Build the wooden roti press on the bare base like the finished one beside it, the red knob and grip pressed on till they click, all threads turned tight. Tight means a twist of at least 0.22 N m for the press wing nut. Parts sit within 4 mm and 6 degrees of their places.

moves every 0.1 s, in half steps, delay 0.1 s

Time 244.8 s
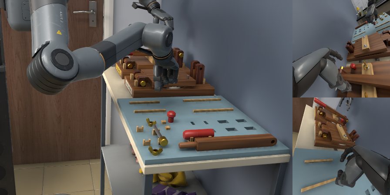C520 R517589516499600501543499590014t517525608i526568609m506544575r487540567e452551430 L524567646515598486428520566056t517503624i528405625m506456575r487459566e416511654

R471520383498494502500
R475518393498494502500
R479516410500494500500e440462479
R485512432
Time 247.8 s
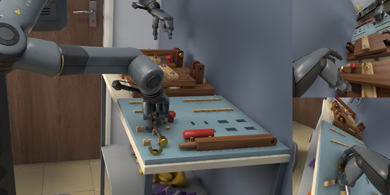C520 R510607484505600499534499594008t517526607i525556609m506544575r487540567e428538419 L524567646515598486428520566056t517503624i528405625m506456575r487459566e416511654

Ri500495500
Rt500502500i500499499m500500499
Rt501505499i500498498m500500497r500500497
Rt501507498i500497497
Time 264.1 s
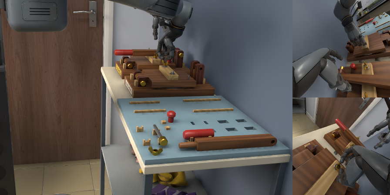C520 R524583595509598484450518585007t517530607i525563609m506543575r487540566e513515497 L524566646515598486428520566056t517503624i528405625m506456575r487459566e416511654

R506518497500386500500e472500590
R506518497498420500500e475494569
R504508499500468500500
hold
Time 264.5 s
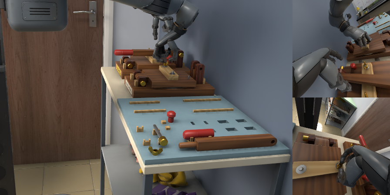C520 R525586595516599494408517536007t517530607i525563609m506543575r487540566e508515513 L524567646515598486428520566056t517503624i528405625m506456575r487459566e416511654

R501500496500500498500
hold
R500500502500502500500
R497506505500540500500
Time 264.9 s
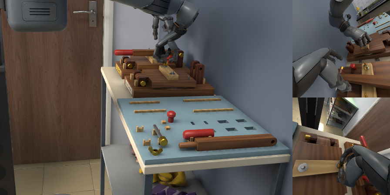C520 R525586594516598494408518536007t517530607i525563609m506543575r487540566e508515513 L524566646515598486428520566056t517503624i528405625m506456575r487459566e416511654

R490514504500588500500
R494514499500608500500
R500510498502608500500t501500501i500503503
R499510496502604500500i500504503
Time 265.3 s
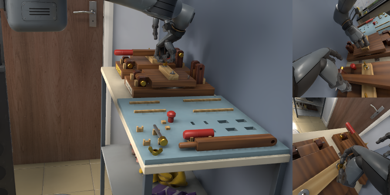C520 R524586595510598485445518582005t516530607i525560607m506543575r487540566e511517503 L524566645515598486428520566056t517503624i528405625m506456575r487459566e416511654

R499510496500602500500i500504504
R501510494500600502500t501501500i500505504
R501510494502602500500i500506504
R499510492500604500500t502502500i501506504
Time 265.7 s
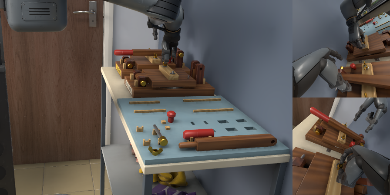C520 R523586594496598482516518597006t517529608i525560607m506543575r487540566e513517492 L524566646515598486428520566056t517503624i528405625m506456575r487459566e416511654

R499512492500610500500i501507505
R499512494500616500500
R499512492500620500500
R499512492500620500500i501507505
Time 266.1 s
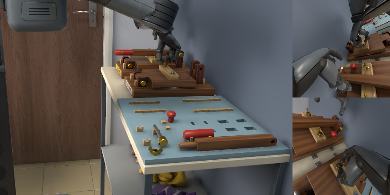C520 R522586594484598491582518554005t518530608i525561608m506543575r487540566e511524492 L524566646515598486428520566056t517503624i528405625m506456575r487459566e416511654

R497512492498620500500
R495512493498622500500e461534573
R494516491498622500500t500500499e458530576
R492518491498614500500i500507504e468506568
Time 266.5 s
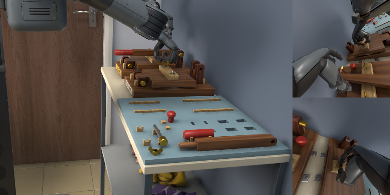C520 R522586594483598508594518470005t518531608i525562609m506543575r487540566e505532505 L524566646515598486428520566056t517503624i528405625m506456575r487459566e416511654

R497512492496540503500t499499500e500480524
R504502497496448503500i501508505e530468471
R508494497496396503500
R508488499498382502500
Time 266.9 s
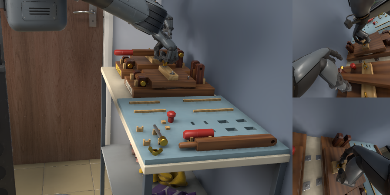C520 R521585594484598507592518464007t518530608i525564610m506543575r487540566e504529510 L524567646515598486428520566056t517503624i528405625m506456575r487459566e416511654

R509486503498378500500i500500499
R505488503498378500500i500495497
R503490504500380500500i500494497
R503496504500380502500
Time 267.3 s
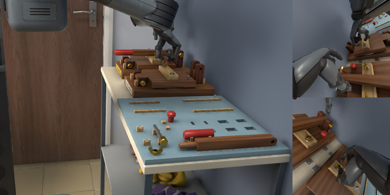C520 R523583593484598491585518549008t517530608i526566610m506543575r487540566e511523496 L524567646515598486428520566056t517503624i528405625m506456575r487459566e416511654

R503498504500384502500i500498499e512466476
R503498504500388502500e511460494
R501500506500394500500e512438514
R499498506502400500500
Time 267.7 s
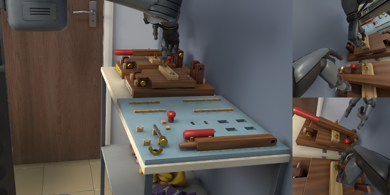C520 R523583594496598482519519596007t517530608i525563609m506543575r487540566e514516490 L524566646515598486428520566056t517503624i528405625m506456575r487459566e416511654

R501496504500402500500
R498498502500400502500e492504548
R497498505500398502500
R494508503500392500500
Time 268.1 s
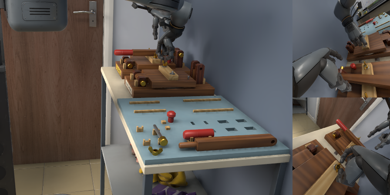C520 R524583595509598485449518584006t517530608i525563609m506543575r487540566e514511498 L524566646515598486428520566056t517503624i528405625m506456575r487459566e416511654

R494518503498390500500
R498522502500460500500e486510537
R502520500500554498500e512500464
R507512493500602498500e525494429
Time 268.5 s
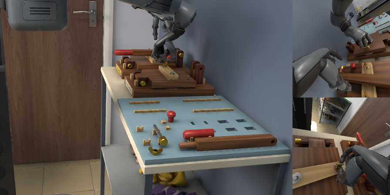C520 R523587596514598490418518554006t517530608i525563609m506543575r487540566e509514511 L524567646515598486428520566056t517503624i528405625m506456575r487459566e416511654

R507502493502608500500e523482429
R505502493502604500500e517484441
R502502498502600500500
R500500498502598498500
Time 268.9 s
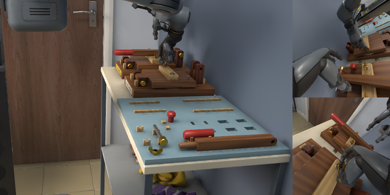C520 R524588594503598481479519596007t517530608i525563609m506543575r487540566e514511497 L524566646515598486428520566056t517503624i528405625m506456575r487459566e416511654

R499500494502598498500
R499500494504598499500
R497500494504604499500
R495500497502612498500t502501500
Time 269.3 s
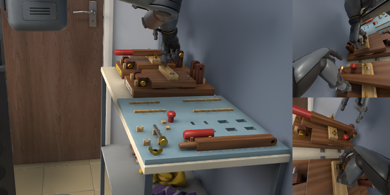C520 R523587593490598484549519585007t516530608i525563609m506543575r487540566e514513492 L524567646515598486428520566056t517503624i528405625m506456575r487459566e416511654

R495500497502618498500i500499499e488532536
R493500497502620498500
R494498499502620498500e477532560
R492498499502620498500i500499500
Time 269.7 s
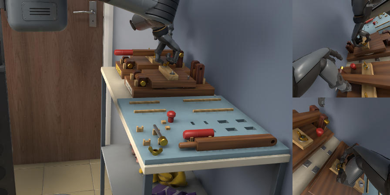C520 R522587593481598497597519517006t517530608i525563609m506543575r487540566e512520498 L524567646515598486428520566056t517503624i528405625m506456575r487459566e416511654

R490502500500620498500t501500499e465530571
R489504498500618498500e461528571
R494500499500558498500
R500492500498464498500
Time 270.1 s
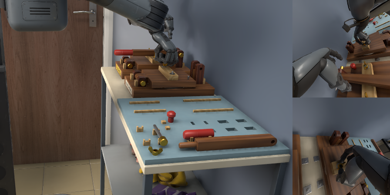C520 R521588593485598512578519440006t518530607i525563609m506543575r487540566e505526512 L524567646515598486428520566056t517503624i528405625m506456575r487459566e416510654

R506482501498402500500
R508478501500382500500t500500501e540458433
R506480501500380500500t499500501e536456431
R505484503500380500500i500501500e526462437
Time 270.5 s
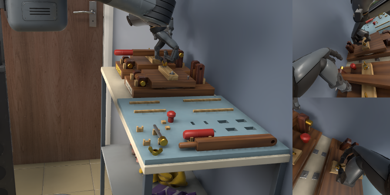C520 R522585593482598499598518504006t518530607i525562609m506543575r487540566e510522503 L524567645515598486428520566056t517503624i528405625m506456575r487459566e416511654

R503490506500382500500e519464442
R503496506500382500500e513468457
R503498504500384502500
R501498506500388502500e509452492
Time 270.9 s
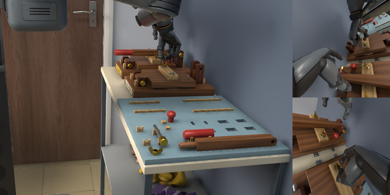C520 R523583593489598485559518578006t517530608i525563609m506543575r487540566e514514492 L524566646515598486428520566056t517503624i528405625m506456575r487459566e416511654

R501496508500394502500e507432521
R503496508500402500500e501448532
R501496506500408500500
R496500503500406502500
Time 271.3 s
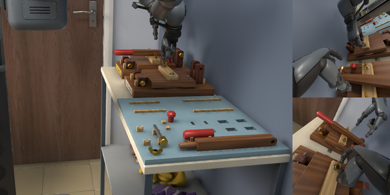C520 R523583594502598482488519597006t517530608i525563609m506543575r487540566e515503495 L524566646515598486428520566056t517503624i528405625m506456575r487459566e416510653

R496500503500402502500
R496504503500396500500
R494514503498388500500
R494522501498428500500
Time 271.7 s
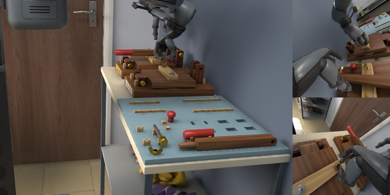C520 R524584595513598489425518563006t517530608i525563608m506543575r487540566e512508504 L524567646515598486428520566056t517503624i528405625m506456575r487459566e416510653

R500524500500518500500e505504491
R508516497500586498500e523490442
R509504492502606498500e526476433
R505500495502602500500e519468442
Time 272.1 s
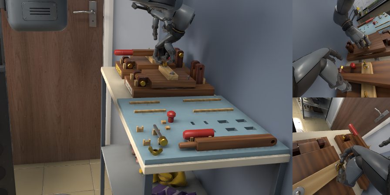C520 R523588595511598485438518577007t517530608i525563609m506543575r487540566e512510506 L524566646515598486428520566056t517503624i528405625m506456575r487459566e416511654

R502500498502596500500i500499500
R502500498502592500500
R499500496504590499500i500499500
R499500496504590499500i500499500
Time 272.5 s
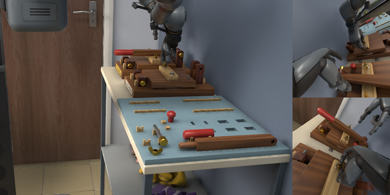C520 R524588594499598481503519598007t516530608i525563609m506543575r487540566e515504496 L524567646515598486428520566056t517503624i528405625m506456575r487459566e416511654

R497500494502590500500t502500499
R495500497502600498500
R495500497502612498500
R495498497502618498500e490530536
